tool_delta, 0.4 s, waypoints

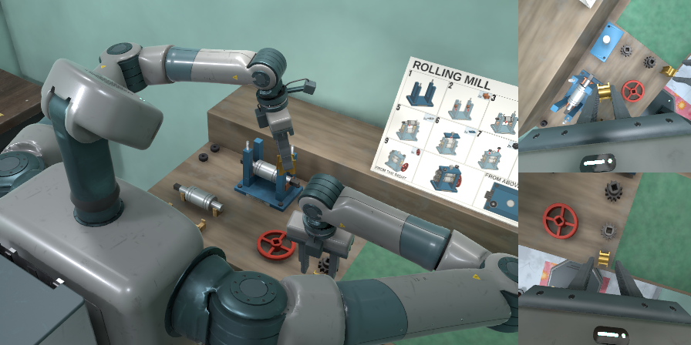R 141 930 786, 7 98 16, 91 0 -41, 51. L 75 823 1043, 20 98 4, 19 0 -98, 27. Base. Camera 1008, 1 64 77, 100 -1 0

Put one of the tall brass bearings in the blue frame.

R500500500500500500500 L479448441508499461489 B500500500
